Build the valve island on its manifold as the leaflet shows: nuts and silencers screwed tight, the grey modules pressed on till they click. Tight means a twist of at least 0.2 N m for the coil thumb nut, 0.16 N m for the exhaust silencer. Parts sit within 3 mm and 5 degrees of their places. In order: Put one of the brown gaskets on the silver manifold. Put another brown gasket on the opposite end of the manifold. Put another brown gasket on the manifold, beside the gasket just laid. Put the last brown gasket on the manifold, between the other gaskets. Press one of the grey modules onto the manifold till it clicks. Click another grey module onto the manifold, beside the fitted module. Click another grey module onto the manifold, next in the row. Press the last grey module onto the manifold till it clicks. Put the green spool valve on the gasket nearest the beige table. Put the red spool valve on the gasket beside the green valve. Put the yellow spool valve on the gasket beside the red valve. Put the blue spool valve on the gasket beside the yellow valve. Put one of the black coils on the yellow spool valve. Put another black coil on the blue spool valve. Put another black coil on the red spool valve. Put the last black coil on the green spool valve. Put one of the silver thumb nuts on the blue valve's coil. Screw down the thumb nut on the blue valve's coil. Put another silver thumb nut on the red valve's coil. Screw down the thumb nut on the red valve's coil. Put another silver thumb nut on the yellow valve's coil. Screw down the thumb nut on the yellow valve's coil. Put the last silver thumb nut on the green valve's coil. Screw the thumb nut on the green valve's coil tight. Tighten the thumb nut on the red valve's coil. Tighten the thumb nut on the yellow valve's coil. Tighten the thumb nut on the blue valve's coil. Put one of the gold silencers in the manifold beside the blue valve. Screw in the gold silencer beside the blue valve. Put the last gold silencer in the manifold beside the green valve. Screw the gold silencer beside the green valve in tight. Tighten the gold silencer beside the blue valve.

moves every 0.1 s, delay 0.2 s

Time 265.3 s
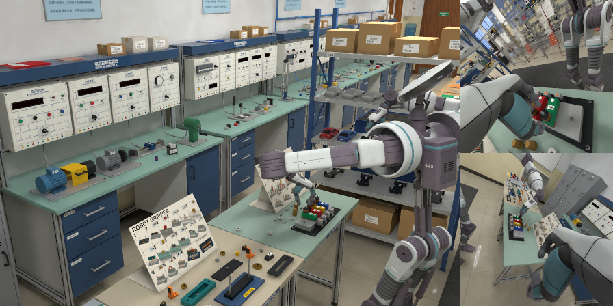C520 R713695881500600500407500463022t524529633i525588635m509554592e824644826 L594757781503600502402504483033t521469653i533415655m509415654e540666678

hold
hold
Lt500502501i500497501m500502499
Lt500513503i498484503m499515490
Lt500529502i496468502m498526470
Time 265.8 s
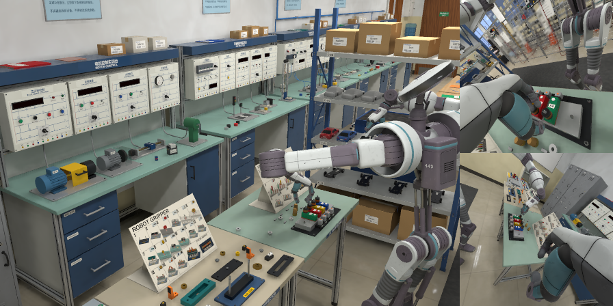C520 R713696881500600500407500463022t524529633i525588635m509554592e824644826 L593755782502600501402503482034t521469653i533415655m509415654e540665678

Lt501533500i492466498m499525453
Lt500531496i493474495m500514455
Li492487496m501502474
Lm501501488
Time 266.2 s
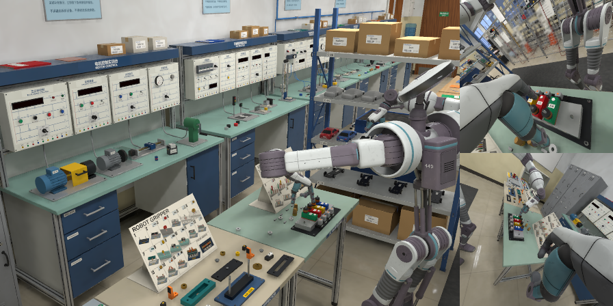C520 R713696881500600500407500463022t524529633i525588635m509554592e824644826 L593755782502600501402503482068t522500655i527380656m507444613e540665678

Lt500503499m501501495
hold
hold
hold
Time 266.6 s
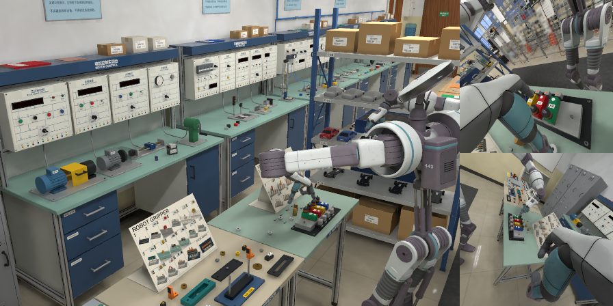C520 R713696881500600500407500463022t524529633i525588635m509554592e824644826 L593755782502600501402503482084t521513652i521372653m508446594e540665678

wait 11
Lt500493502i500503501
Lt500492501i500505501
Lt500493501i500505501
hold
Lt500494501i500506501m500500498
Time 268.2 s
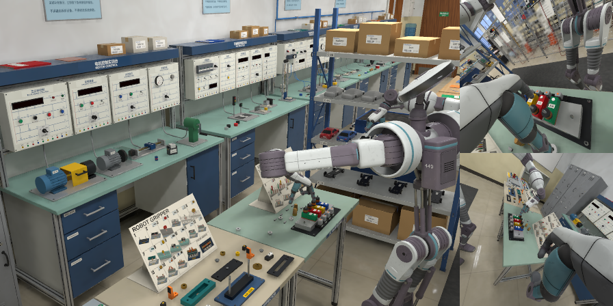C520 R713696881500600500407500463022t524529633i525588635m509554592e824644826 L593755782502600501402503482074t521506653i521378655m509446593e540665678

Lt500498500i500502500m499500500
Lt500496500i500504500
Lt500500499i500501500m500500501
Lt500494501i500506501m501500499
Lt500499500i500501500m501500500
Lt500496500i500501500
Lt500491501i500507501m500500497
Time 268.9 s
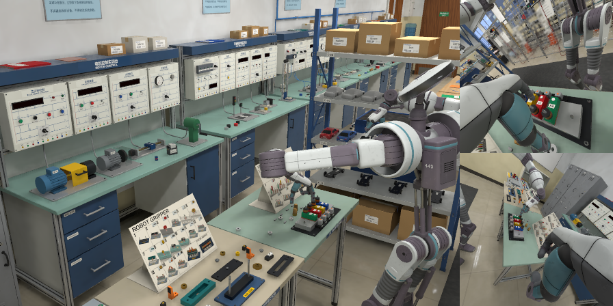C520 R713696881500600500407500463022t524529633i525588635m509554592e824644826 L593755782502600501402503482065t521500653i521384655m508446593e540665678

Lt500501499i500499499m499500500
Lt500505499
Lt500503499m500500502
Lt500497500i500502500
